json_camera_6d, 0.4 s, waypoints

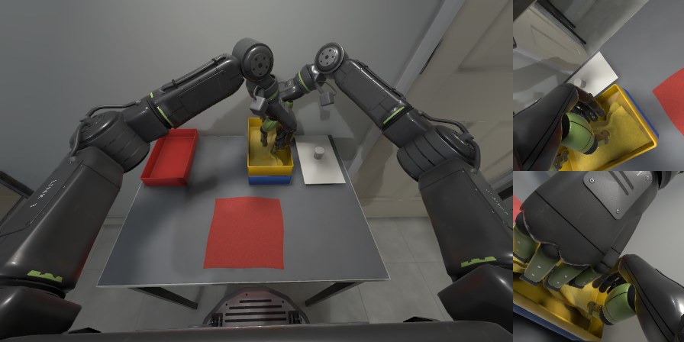R 50 -157 609, -13 49 86, -99 -6 -12, 22, tips 15 28 124, 21 65 125, 4 65 126, -12 66 122, -28 68 109. L 43 -75 537, -26 56 79, -97 -14 -21, 22, tips 15 -28 124, 21 -65 126, 4 -66 125, -13 -66 122, -28 -68 109. Base. Camera 490, 0 -63 -77
{"right": {"position": [0.050, -0.157, 0.609], "rotation": [0.001, 0.872, -0.490, -0.991, -0.064, -0.116], "gripper": 0.022, "thumb": [0.015, 0.028, 0.124], "index": [0.021, 0.065, 0.125], "middle": [0.004, 0.065, 0.126], "ring": [-0.012, 0.066, 0.122], "little": [-0.028, 0.068, 0.109]}, "left": {"position": [0.043, -0.075, 0.537], "rotation": [0.010, 0.814, -0.581, -0.966, -0.142, -0.215], "gripper": 0.022, "thumb": [0.015, -0.028, 0.124], "index": [0.021, -0.065, 0.126], "middle": [0.004, -0.066, 0.125], "ring": [-0.013, -0.066, 0.122], "little": [-0.028, -0.068, 0.109]}, "base": [0.000, 0.000, 0.000]}

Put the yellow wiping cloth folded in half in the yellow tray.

{"right": {"position": [0.044, -0.169, 0.591], "rotation": [0.025, 0.870, -0.493, -1.000, 0.017, -0.022], "gripper": 0.023, "thumb": [0.015, 0.027, 0.124], "index": [0.021, 0.065, 0.125], "middle": [0.004, 0.065, 0.126], "ring": [-0.012, 0.066, 0.121], "little": [-0.028, 0.068, 0.110]}, "left": {"position": [0.039, -0.085, 0.522], "rotation": [0.019, 0.817, -0.577, -0.994, -0.045, -0.097], "gripper": 0.022, "thumb": [0.015, -0.028, 0.124], "index": [0.021, -0.065, 0.126], "middle": [0.004, -0.066, 0.125], "ring": [-0.013, -0.066, 0.122], "little": [-0.028, -0.068, 0.109]}, "base": [0.000, 0.000, 0.000]}
